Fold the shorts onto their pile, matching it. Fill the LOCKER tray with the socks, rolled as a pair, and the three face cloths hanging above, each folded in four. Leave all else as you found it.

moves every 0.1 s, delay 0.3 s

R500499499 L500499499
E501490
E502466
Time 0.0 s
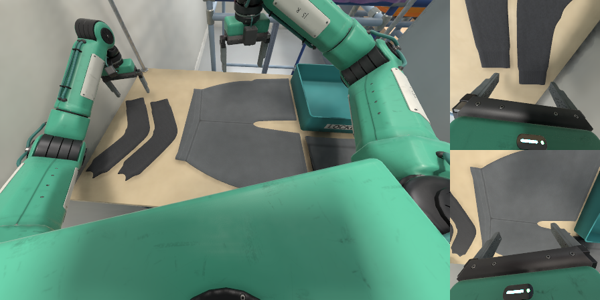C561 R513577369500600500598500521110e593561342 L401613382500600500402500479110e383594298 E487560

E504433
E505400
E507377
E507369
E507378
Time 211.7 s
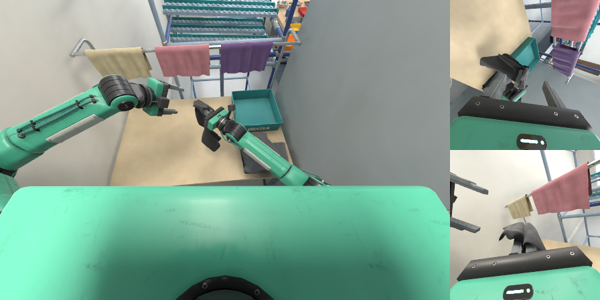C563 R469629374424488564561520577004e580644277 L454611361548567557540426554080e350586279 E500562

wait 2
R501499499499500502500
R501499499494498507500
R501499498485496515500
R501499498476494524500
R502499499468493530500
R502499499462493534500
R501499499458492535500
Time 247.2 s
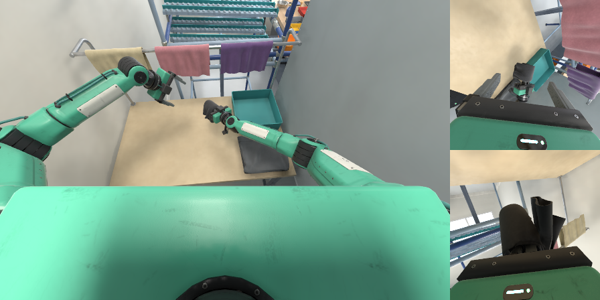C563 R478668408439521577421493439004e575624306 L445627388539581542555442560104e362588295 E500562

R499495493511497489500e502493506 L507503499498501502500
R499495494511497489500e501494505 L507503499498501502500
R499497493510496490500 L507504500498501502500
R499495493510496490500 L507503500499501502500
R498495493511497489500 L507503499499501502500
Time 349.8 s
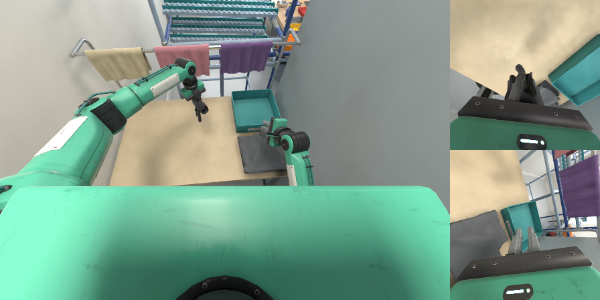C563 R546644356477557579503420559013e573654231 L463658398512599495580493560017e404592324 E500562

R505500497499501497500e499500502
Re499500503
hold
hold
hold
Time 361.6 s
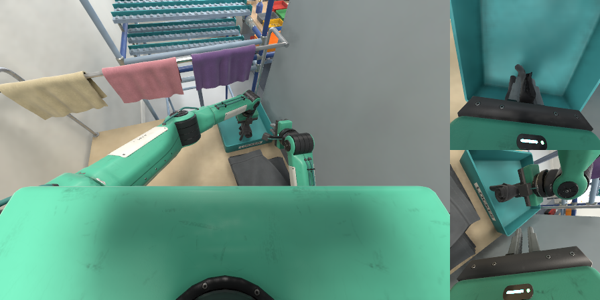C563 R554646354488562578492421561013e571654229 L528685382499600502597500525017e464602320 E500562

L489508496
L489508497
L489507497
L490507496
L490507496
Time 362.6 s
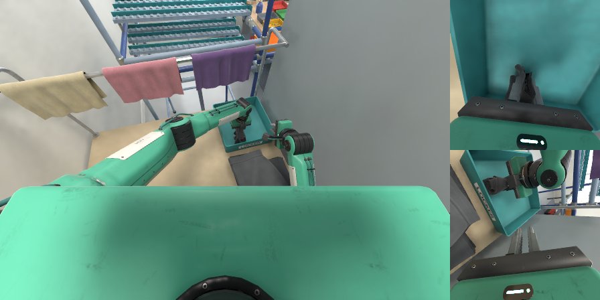C563 R554646354488562578492421561013e571654229 L520696380499600500597500525017e458607318 E500562

L490505496
L489503497
L489503496
L490503496
L489503496
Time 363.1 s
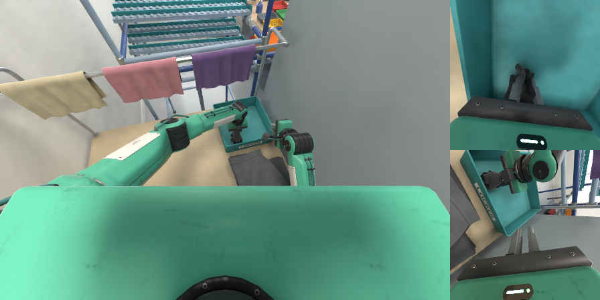C563 R554645354488562578492421561013e571654229 L515699379499600500597500525017e453609319 E500562

L489503496
L487503496
L487502496
L486502496
L487502496
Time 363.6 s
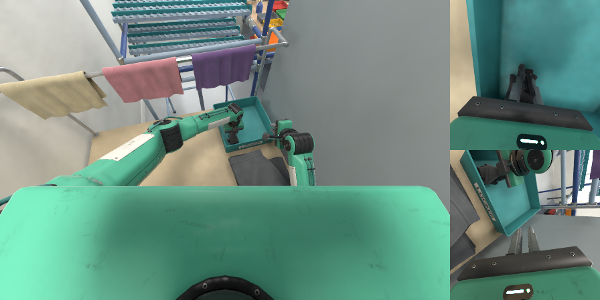C563 R554645354488562578492421561013e571654229 L510701378500600500597500525017e447611319 E500562

L492501497
hold
hold
hold
L499500499
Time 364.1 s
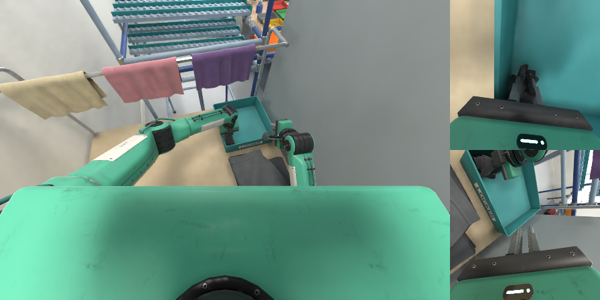C563 R554645354488562578491421561013e571654229 L504703376500600500597500525017e440612318 E500562

L499501499
L499503499
L499503499
hold
hold
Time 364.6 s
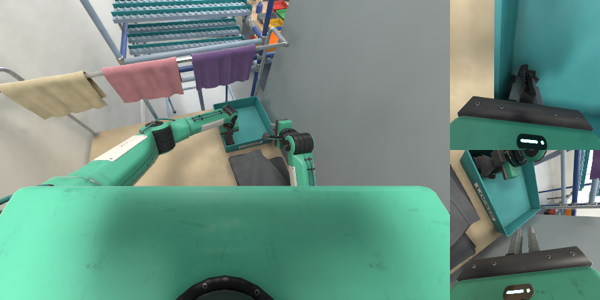C563 R554645354488562578492421561013e571654229 L504703376500600500597500525017e440612318 E500562

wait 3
L501500499500500500519
L502500499
L503500499
L502499500
hold
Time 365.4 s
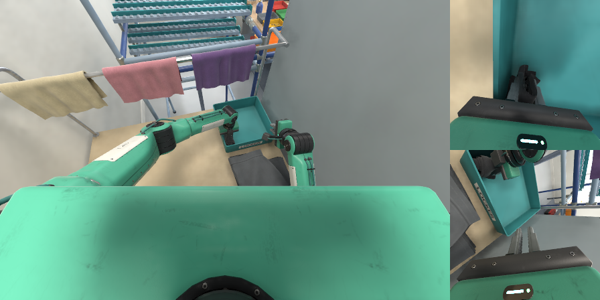C563 R554645354488562578492421561013e571654229 L504704376500600500597500525021e441613318 E500562

hold
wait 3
L498499499
hold
L498500499
hold
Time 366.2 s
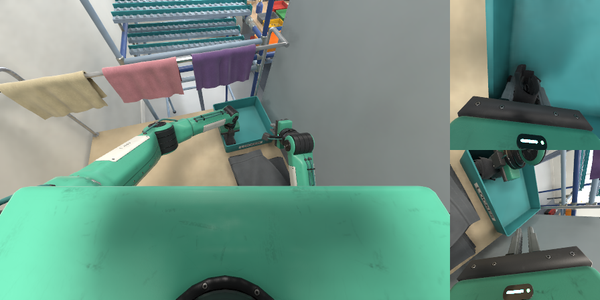C563 R554645354488562578492421561013e571654229 L505704377500600500597500525036e442613318 E500562

hold
L504498500500500500522
L507497501
L508498501
L505499501
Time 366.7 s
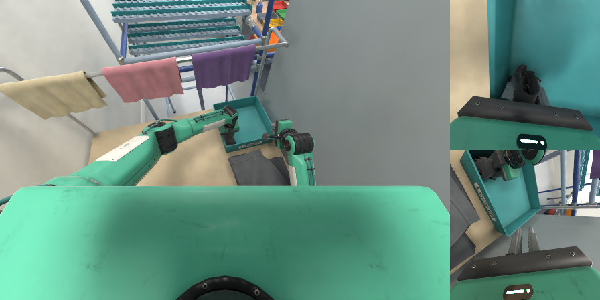C563 R554645354488562578492421561013e571654229 L504704377500600500597500525036e442613318 E500562

hold
hold
hold
hold
hold
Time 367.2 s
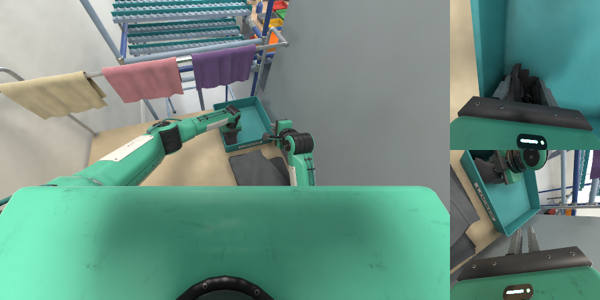C563 R554645354488562578492421561013e571654229 L507704377500600500597501525058e446612318 E500562

hold
L504498500500500500528
L508498501
L509497500
L505498500
hold
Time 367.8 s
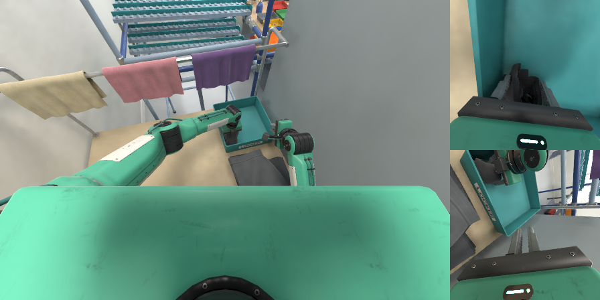C563 R554645354488562578491421561013e571654229 L509704378500600500597501525072e447612318 E500562

hold
hold
hold
hold
hold
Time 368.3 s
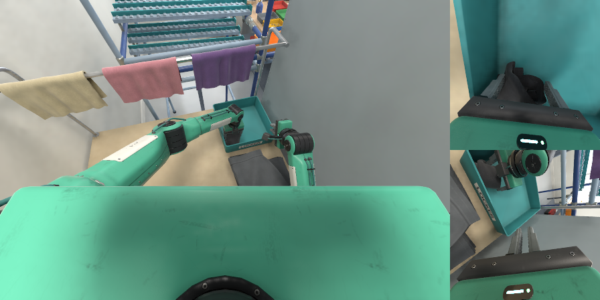C563 R554645354488562578492421561013e571654229 L511704378499600500597501525086e451611318 E500562

L499495499
L498491498
L498488498
L499486499
L499483500
L499481499
L499478498
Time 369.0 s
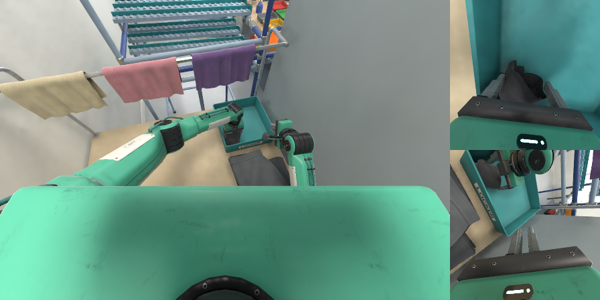C563 R554645354488562578492421561013e571654229 L511700378499600500597501525086e448611318 E500562

L499476499
L500474499e491489507
L500471498501500500500e489487508
L500468495503498500500
L501468493504497501500
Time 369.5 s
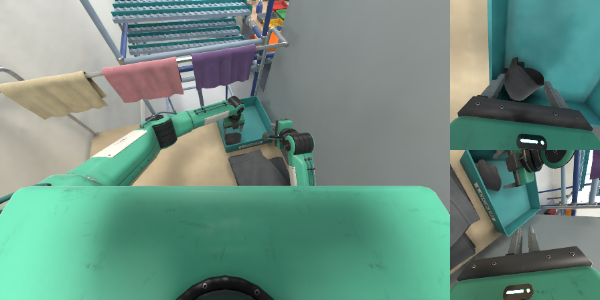C563 R554645354488562578492421561013e571654229 L510691378499600500597501525086e442608321 E500562

L500480494503498501500
L499492497
hold
hold
R496493502501498500537 L497493493500494499464
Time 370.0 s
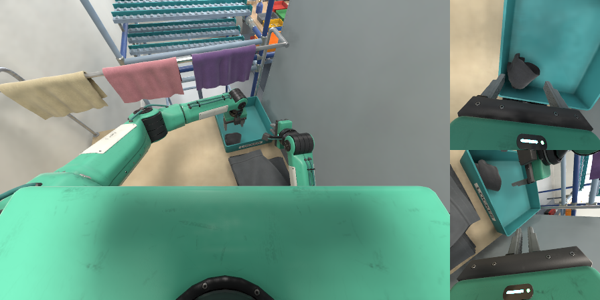C563 R554646354488562578491421561013e571654229 L511676376499600505596500527086e435603325 E500562

R493486504501496500500 L494486486500488497500
R491483506502496500500 L492483483500486497500
R491483506502496500500 L491484483500487497500
R492483506501496500500 L492484483500487497500
R492482506501496500500e500500520 L492483484501486497500
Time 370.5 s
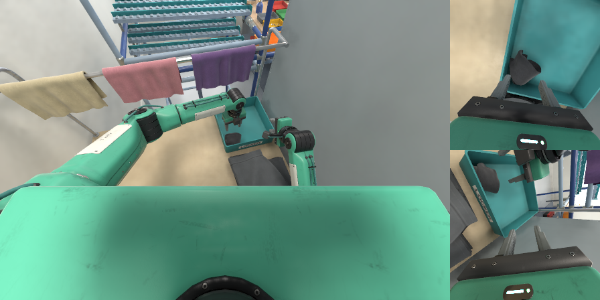C563 R552642356486561578489421560049e572654231 L509672373501600505592498538052e430603324 E500562

R491480507502497500500e496500521 L490480488503486496500
R490478507e494500523 L488476492506486494500
R489477507501499500500e493499525 L487474494507486493500
R488476508 L486474494508487493500
R489476508501500501500 L487473495508487494500
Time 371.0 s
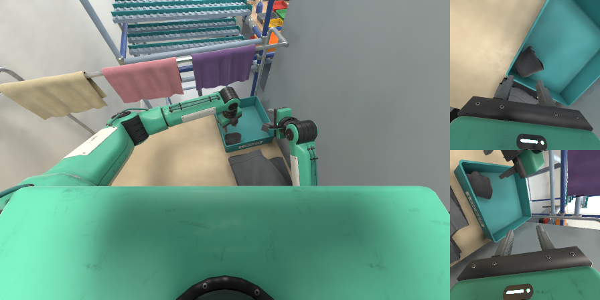C563 R548632360481559579486419557050e573654240 L504663366506599509579490560050e418604322 E500562

R489476508 L487473494508486494500
R489476508502500500500 L487473494508486494500
R489476509e489495526 L487474494508486493500
R489476508501500500500 L487473495508486493500
R489475508501500501500 L486472495508487494500
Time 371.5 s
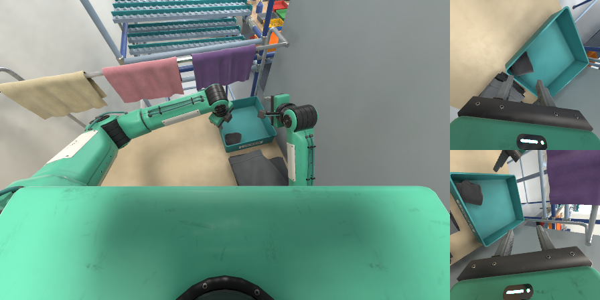C563 R542620365480557580486418556050e570653254 L498648363514595527558470576050e404604318 E500562

R490476508 L489470499508489494500
R490476508501500500500 L492468504509491493500
R490477509501500500500e488491525 L493465507511492493500
R490479511501500500500 L493465506511492493500
R490482513501500500500 L493465506511492493500
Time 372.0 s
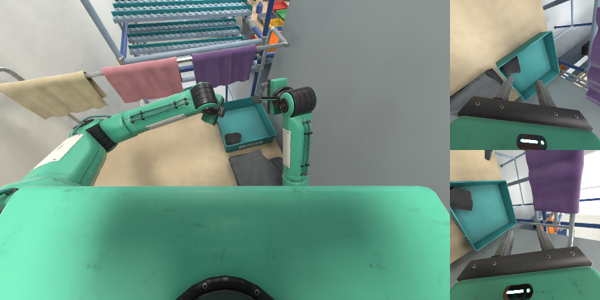C563 R536607370480556581487417554050e565649268 L491633362517588545535452581050e395604314 E500562

R491484515 L493465506511492493500e493493500
R492485515 L493464507511492493500e493492501
R492486515501500501500 L492465507510492493500
R491486515 L492465506510492493500
R491485515 L492465507511492493500
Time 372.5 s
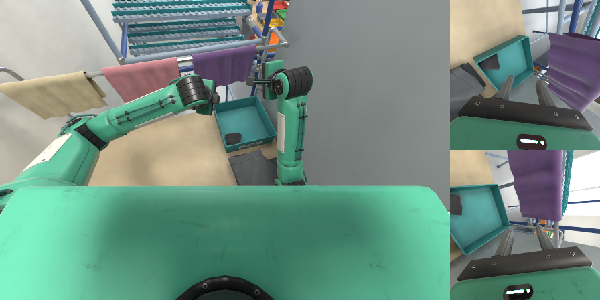C563 R531598377480555581486416553050e560644281 L487614366520574564515433573050e390601313 E500562

R492486515 L493469513509494494500
R492486515 L493472520507495496500
R492486516501500500500e490487516 L494474524506496496500
R492485516 L494474524506497496500
R491486515 L493474523506497497500
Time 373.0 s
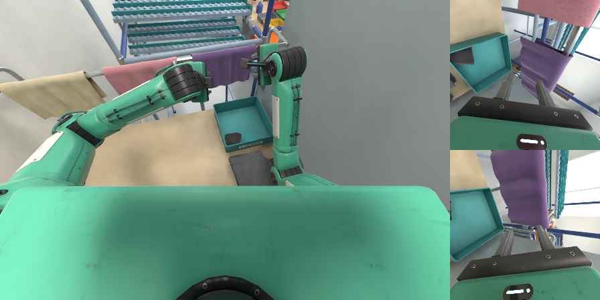C563 R526590386479554582487416552050e557638291 L483597372519559578497421561050e388598313 E500562

R491487513 L494475521506497497500
R495491507 L497484512504498498500
L500494503
hold
hold
